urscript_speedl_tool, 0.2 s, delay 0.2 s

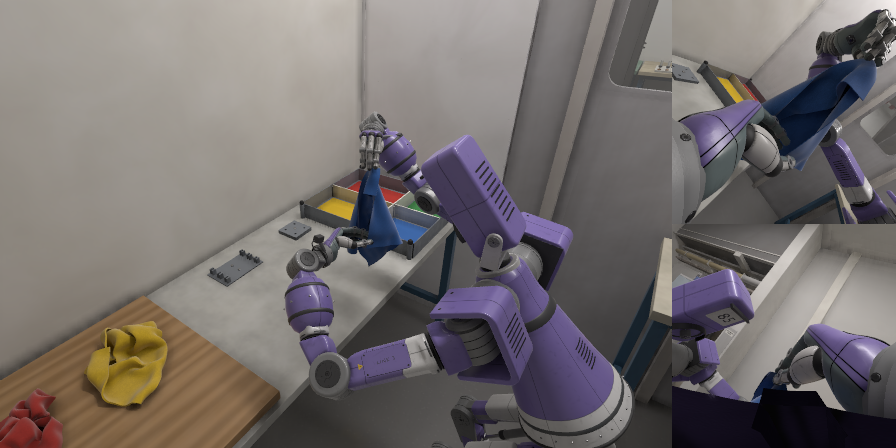R 93 464 1058, -11 62 -78, -8 -78 -62, 0, tips 18 40 126, 21 54 127, 4 46 125, -12 47 122. L 74 662 994, 98 13 15, 15 0 -99, 19, tips 16 -30 124, 20 -64 124, 5 -64 124, -12 -61 122. Base. Camera 1760, -1 52 85, 100 2 0

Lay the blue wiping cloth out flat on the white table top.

speedl(in_tool([0.000, 0.000, 0.000, 0.00, 0.00, 0.00]), a=5) # right
rq_move(255) # right
set_thumb([0.000, 0.000, 0.000]) # right
set_index([0.000, 0.000, 0.000]) # right
set_middle([0.000, 0.000, 0.000]) # right
set_ring([0.000, 0.000, 0.000]) # right
speedl(in_tool([0.000, -0.002, 0.009, 0.00, 0.00, 0.00]), a=5) # left
rq_move(159) # left
set_thumb([0.000, 0.000, 0.000]) # left
set_index([0.000, 0.000, 0.000]) # left
set_middle([0.000, 0.000, 0.000]) # left
set_ring([0.000, 0.000, 0.000]) # left
set_base([0.000, 0.000, 0.00])
